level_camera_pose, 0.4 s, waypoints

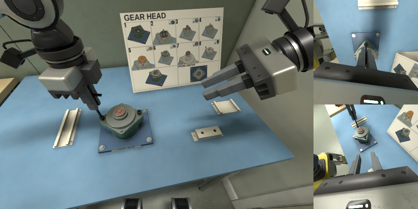R 114 185 211, -76 64 11, 15 0 99, 30. L -161 241 217, 1 100 0, 8 0 100, 5. Base. Camera 391, 0 75 66, 100 0 0
R529546303424564511515500599030 L460560304501600500508500600005 B500500500

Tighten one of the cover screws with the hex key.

L460561304500600500508500600000
